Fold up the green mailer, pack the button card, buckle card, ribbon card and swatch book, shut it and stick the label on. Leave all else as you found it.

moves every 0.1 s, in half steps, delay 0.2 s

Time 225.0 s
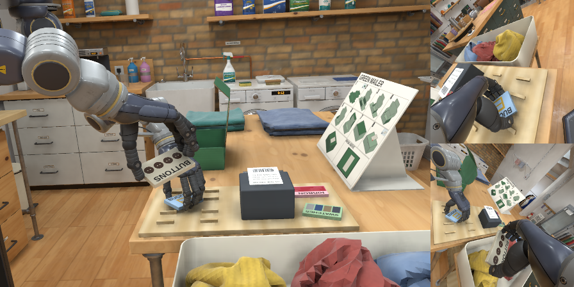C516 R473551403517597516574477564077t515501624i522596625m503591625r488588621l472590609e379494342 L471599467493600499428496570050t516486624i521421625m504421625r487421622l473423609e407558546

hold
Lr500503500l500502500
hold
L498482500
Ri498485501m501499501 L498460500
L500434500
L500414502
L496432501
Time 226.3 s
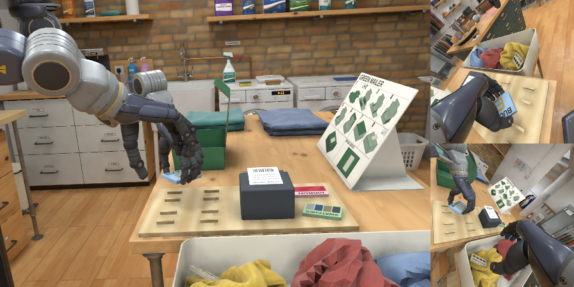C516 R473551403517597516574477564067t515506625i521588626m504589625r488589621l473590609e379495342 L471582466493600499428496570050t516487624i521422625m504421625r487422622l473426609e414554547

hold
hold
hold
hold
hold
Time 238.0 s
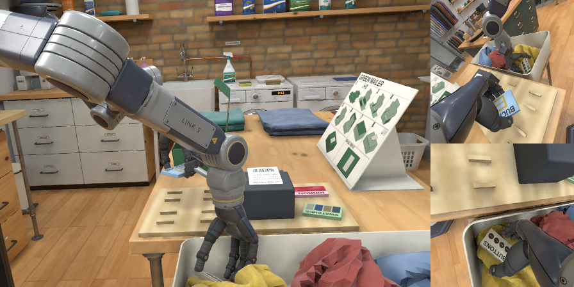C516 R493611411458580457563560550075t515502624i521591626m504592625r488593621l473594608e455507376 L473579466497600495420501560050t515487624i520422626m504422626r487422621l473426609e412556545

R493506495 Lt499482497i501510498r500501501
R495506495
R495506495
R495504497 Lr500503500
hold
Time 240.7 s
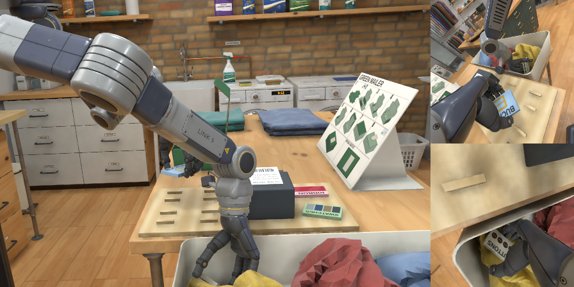C516 R492617410444566449565572522075t515502624i521591626m504592626r487593622l473594608e460514389 L473579466497600495420501560050t515487624i522422625m504422626r487422622l473426609e413556545

hold
Ri500501500m501500500r501499499
hold
Rt500505500i500492500m500494500r500496500l500490502
R500502500t500511500i500486500m500488500r500488500l500484502
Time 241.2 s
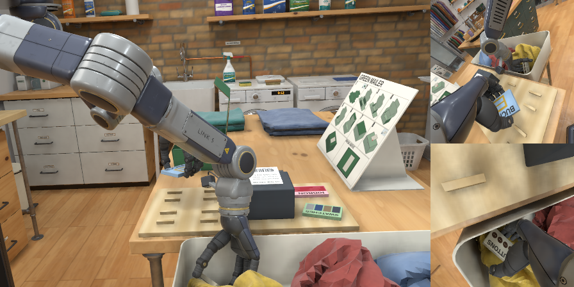C516 R492617410445566449565572522075t515502624i521592625m504592625r488592622l473594608e460514389 L473579466497600495420501560050t515487624i522422625m504422626r487422622l473426609e413556545

R502504500t500511500i500486500m500488500r500488500l500486501
R502506502t500510500i500493501m500489501r500488500l500497500
Rt500498500i500500501m500495500r500495500l500498500
Rt501499500i500499500m499500500r500495500l500497500
Rt501508499i500495499m500498499r500496500
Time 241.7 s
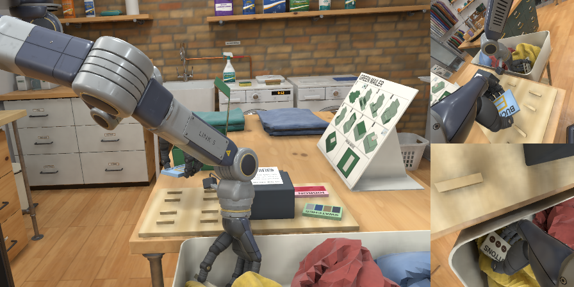C516 R493619410444566449565573522052t514511625i521579626m504578626r488577622l473579610e460515390 L473579466497600495420501560050t515487624i522422625m504422626r487422622l473426609e413556545

Rt501516499i500492499m500497499
Rt501520498i500490499m500495499l499498500
Ri500489499m500494499r500497499
Rt501519497l500498500
Rm500494499l500498500
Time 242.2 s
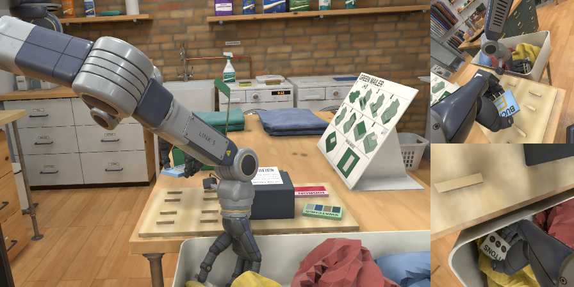C516 R493618410444566449565572522050t516512625i521578626m504577625r488574622l472575609e460515390 L473579466497600495420501560050t515487624i522422625m504422626r487422622l473426609e413556545

Ri499488498r500498500
Rt500520497
hold
hold
R500490498
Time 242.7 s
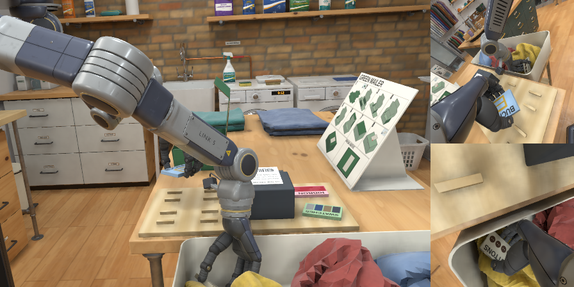C516 R493618410444566449565572522050t516512624i521578626m504576625r487574622l472573609e460515390 L473579466497600495420501560050t515487624i522422625m504422626r487422622l473426609e413556545

R499480496
R501474496
R501472496
R501468496
R501464496
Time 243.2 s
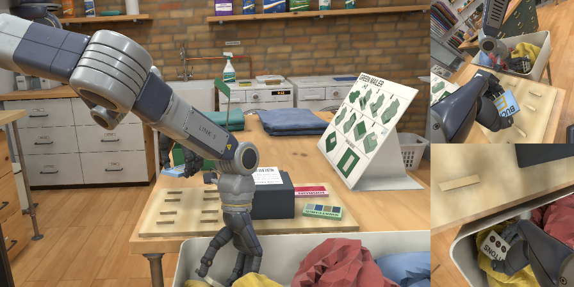C516 R494614409445566449565572522050t516512624i521578626m504576625r487574622l472573609e460513388 L473579466497600495420501560050t515487624i522422625m504422626r487422622l473426609e413556545

R503460493
R501462494
R500476498
R498492500
hold
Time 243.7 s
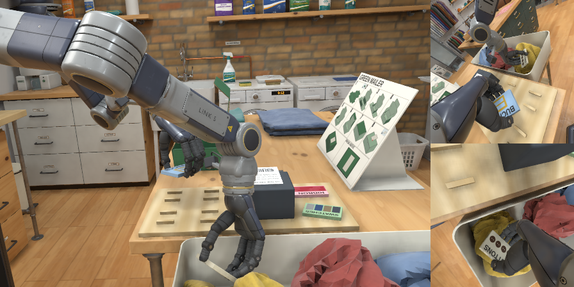C516 R495605407445566449565572522050t516512624i521578626m504576625r487574622l472573609e460507384 L473579466497600495420501560050t515487624i522422625m504422626r487422622l473426609e413556545

hold
hold
R497456496e500470490 L497458515500498498500
R498414492e495440476 L494422534500496498500
R497400495505498497500e487434466 L492432565499492494500e513482512
R490404502511494494500e477438458 L489458590498490492500e454508536
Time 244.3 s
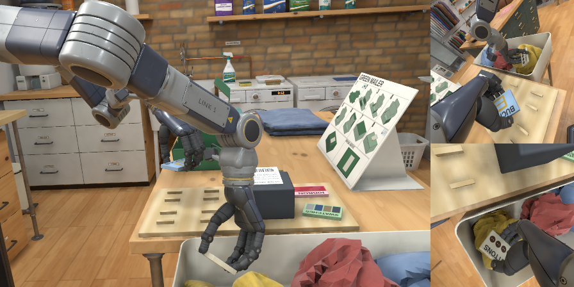C516 R495598407445566449565572522050t516512624i521578626m504576625r487574622l472573609e460503383 L473573468498600494419501559050t516487624i522422625m504422626r487422622l473426609e413555546

R485418509516490489500e468446451 L488470602498488492500e430514536
R482434514522488486500e461458449 L490474602498488492500e430512526
R481450518526486485500e457472449 L490476602498490492500t499481497i499510499r501502500e435512521
R483458518526486485500 L492474602500488492500e438508516
R483462518525486483500 L492474602500488492500e443506511
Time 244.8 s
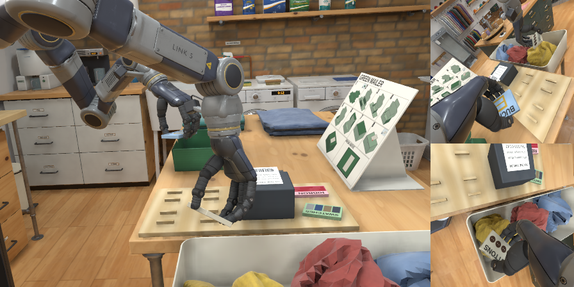C516 R493577409456578455570561538050t516512624i521578626m504576625r487574622l472573609e452487370 L471562493506600493414508550050t515487624i522422625m504422626r487422622l473426609e401557554

R483464520525486483500 L489476600498490492500e447504509
R483466520526486485500 L490476602498488492500e455500509
R483466518526486485500 L492478593501488494500
R481466518525486483500 L495486556501494496500
R481466518525484483500 L498496519
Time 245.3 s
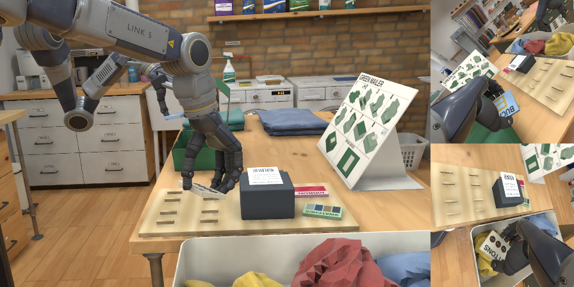C516 R489567414475593472570537561050t516512624i521578626m504576625r487574622l472573609e439483357 L469555522515599493410516540050t515487624i521422625m504422626r488421622l473426609e384559557

R483466516526484485500
R483468516526486485500
R483468518525486483500
R483466520525486483500e449532478 Lt501482498m501506499
R481466518525486483500
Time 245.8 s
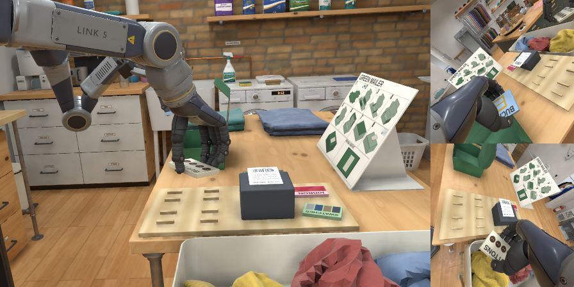C516 R485558420494600493564509576050t516512624i521578626m504576625r487574622l472572609e423489347 L469554526516599494409517539050t515487624i521422625m504422626r488421622l473426609e382559557

R483470516522486486500
R490480510515492491500
hold
hold
hold
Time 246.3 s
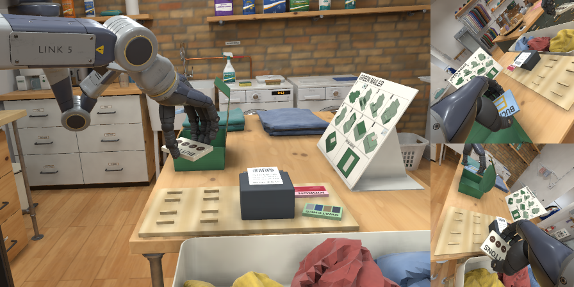C516 R483551424507599512555487582050t516512624i521578626m504576625r487574622l472572609e411498343 L469554526516599494409517539050t515487625i521422625m504422626r488421622l473426609e382558557

L498498500
hold
R496500499
hold
Lt502481497
hold
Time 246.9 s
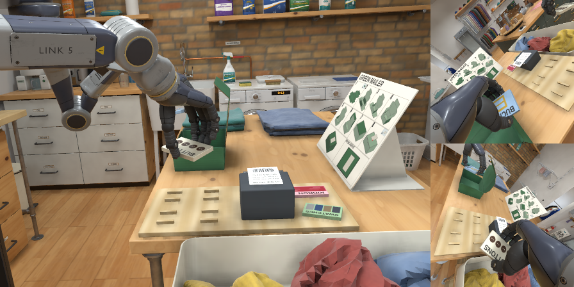C516 R483551424506599512555487582050t516512624i521578626m504576625r487574622l472572609e411499343 L469554526516599494409517539050t515487625i521422625m504422626r488421622l473426609e382558557

hold
B500500503
B502500513
B504500526
B506501539
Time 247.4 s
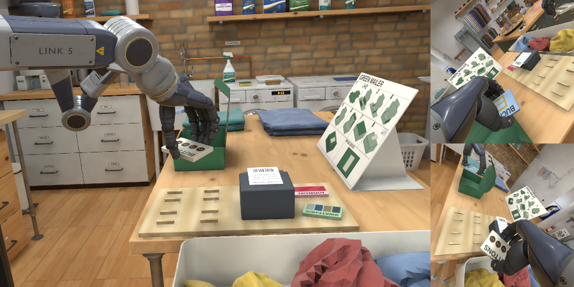C516 R483551425506599512555487582050t516512624i521578626m504576625r487574622l472572609e411499343 L469554526516599494409517538050t516487624i521422625m504422626r488422622l473426609e382558557

B507502550
B508502559
Lt499482497 B509501566
B510501571
R496498499 B510502573
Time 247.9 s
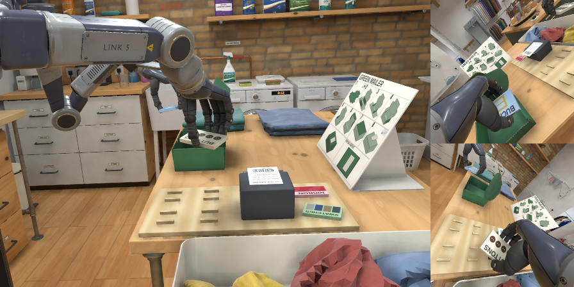C516 R491551445504599513541487590050t516512624i521578626m504576625r487574622l472572609e433499353 L461554543517599496404517523050t516487624i521422625m504422626r488422622l473426609e370558559

B510502571
B510502567
B509501561
B507501553
B505501543
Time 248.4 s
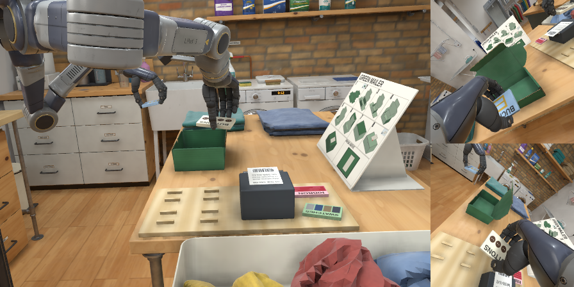C516 R497551482500599513515487598050t516512624i521578626m504576625r487574622l472572609e466499377 L441554568517599501402517496050t516487624i521422625m504422626r488422622l473426609e349558559

B504501530
B503500516
hold
hold
hold
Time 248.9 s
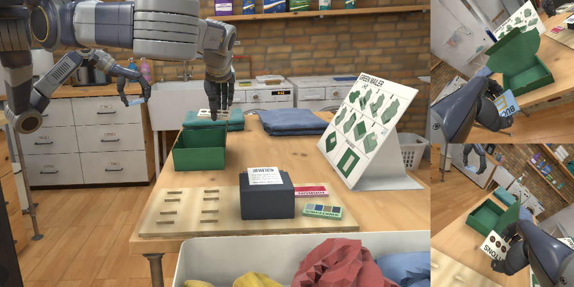C516 R496551501499599513501487599050t516512624i521578626m504576625r487574622l472572609e481499393 L428554579517598503403517482050t516487624i521422625m504422626r488422622l473426609e339558556

hold
hold
hold
R465506531498502500500
R434512560496504499500
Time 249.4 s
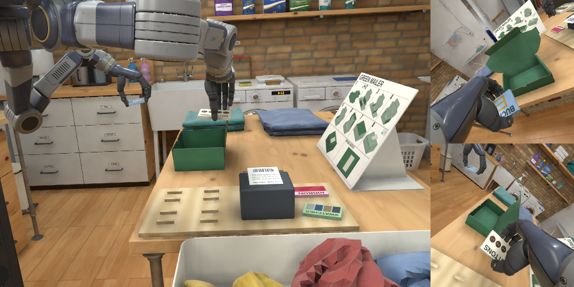C516 R496551501499599513501487599050t516512624i521578626m504576625r487574622l472572609e481499393 L429554578517599503403517482050t516487624i521422625m504422626r488422622l473426609e339558556

R425514572496504499500e558462576
R425516576496504499500e559478592
R437520582496504499500e555506605 Le500502500
R454524587496506501500e545528615
R474526593496506501500e535530617
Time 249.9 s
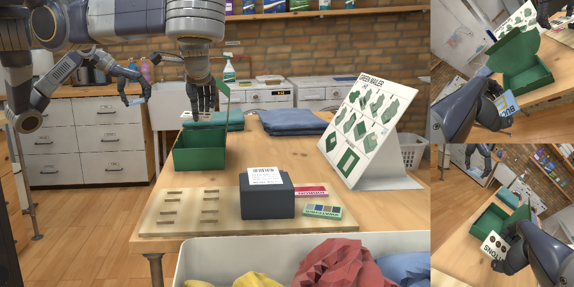C516 R481555516500600509504491600050t516512624i521578626m504576625r487574622l472572609e492493409 L429554578517599503403517482050t516487624i521422625m504422626r488422622l473426609e339558556

R491526598496504499500e523530618
R503528597498504498500e513524606
R511528596498504500500e503518599
R515528595e495520597
R515528597498502498500e488520594
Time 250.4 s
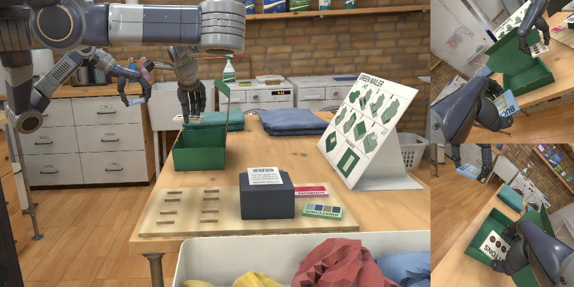C516 R475562542500600504508496600050t516512624i521578626m504576625r487574622l472572609e501499441 L429554579517599503403517482050t516487624i521422625m504422626r488422622l473426609e339558556

R515530595498504498500e480520596
R513528587e476518584
R508516551500502500500
R503504514
hold
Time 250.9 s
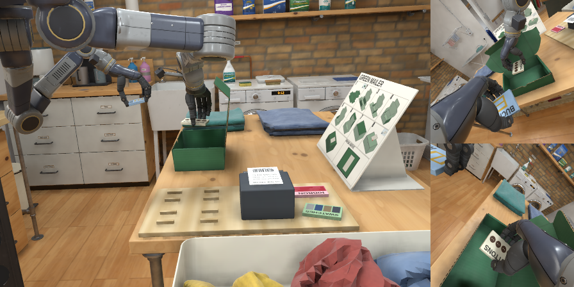C516 R479571569500600501510499599050t516512624i520578626m504576625r487574622l472572609e497504467 L429554579517599503403517482050t516487624i521422625m504422626r488422622l473426609e339559556

hold
hold
R502498498
R504498499
hold
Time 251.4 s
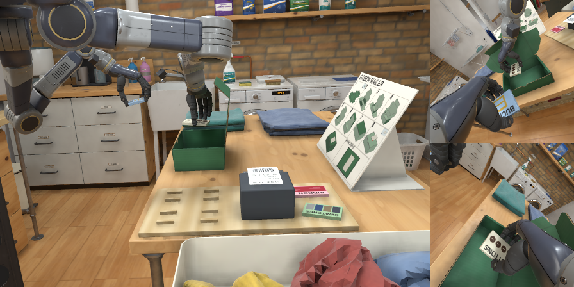C516 R479572571500600501511499599050t516512624i520578626m504576625r487574622l472572609e496505469 L429554578517599503403517482050t516487624i521422625m504422626r488422622l473426609e339559556

hold
hold
R505538495500502498500
R511580494
R507596495500502500500e485552505
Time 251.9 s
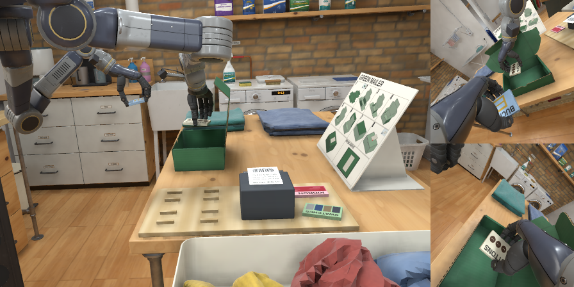C516 R480572571500600502511498599050t516512624i521578626m504576625r487574622l472572609e496505469 L429554579517599503403517482050t516487624i521422625m504422626r488422622l473426609e339558556

R501594496e483544507
R497584496502500500500e482544510
R497570496e482540510
R499548496
R500528498
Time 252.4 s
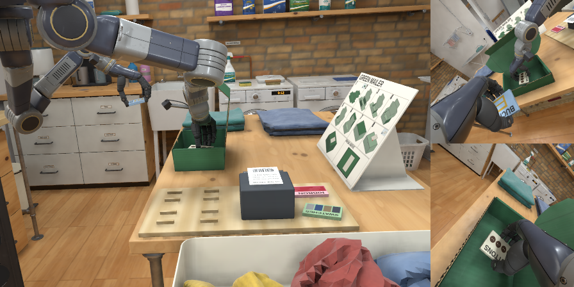C516 R481598570500600501512499599050t516512624i520578626m504576625r487574622l472572609e492518471 L429554579517599503403517482050t516487624i521422625m504422626r488422622l473426609e339559556

R500510498
R499506496
hold
hold
R500500498
hold
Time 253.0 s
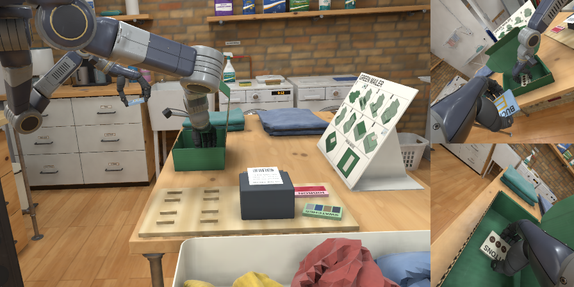C516 R481603570500600501512499599050t516512624i520578625m504576625r487574622l472572609e490521472 L428554579517599503403517482050t516487624i521422625m504422626r488422622l473426609e339558556

hold
hold
R500498498500500500500
hold
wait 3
Rt500510499i500494499m500497499r500499500
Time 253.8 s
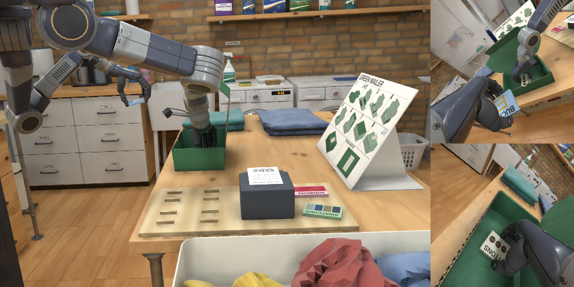C516 R482603570500600501512499599050t516512624i520578625m504576625r487574622l472572609e490521472 L429554579517599503403517482050t516487624i521422625m504422626r488422622l473426609e339558556

Rt501500500i500499500m500499500r500499500
Rt500499500i500501500m500501500r500502500l500502500
Rt500498500i500503500m500503500r500503500l500503500
Rt500497500i500504500m500504500r500505500l500505500
Rt500493500i500508500m500510500r500512500l500512500
Rt499497500r500511500l500513500
Rl500509499
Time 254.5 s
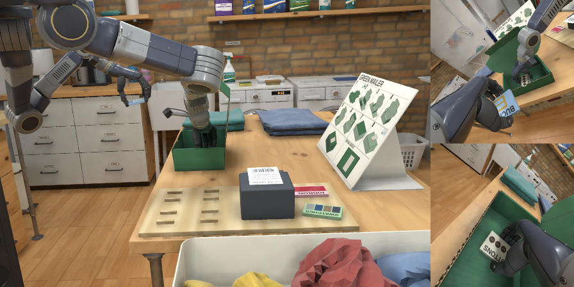C516 R482603570500600501512499599056t516509624i521581626m504579625r487577622l472576610e490521472 L429554579517599503403517482050t516487624i521422625m504422626r488422622l473426609e339558556

Rl500504499
Rt500501500
hold
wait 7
R495498497
hold
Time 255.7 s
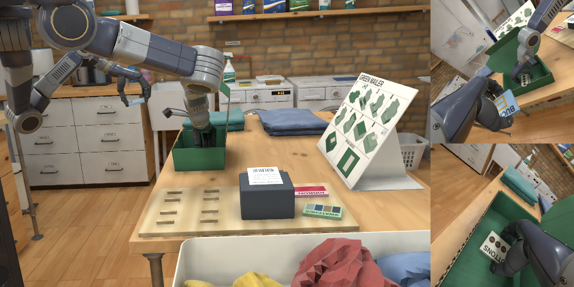C516 R482603570500600501512499599066t515506624i521587626m504587625r487588622l473587610e490521472 L429554579517599503403517482050t516487624i521422625m504422626r488422622l473426609e339558556

hold
hold
R500456498t500492500i500508500m500508500r500509500l500507498
R498414498t500484500i500515500m500517500r500515500l500512495
R499394494t500484499i500514500m500517500r500517500l499516493e526442485
R498396488500502500500i500508499e524440485
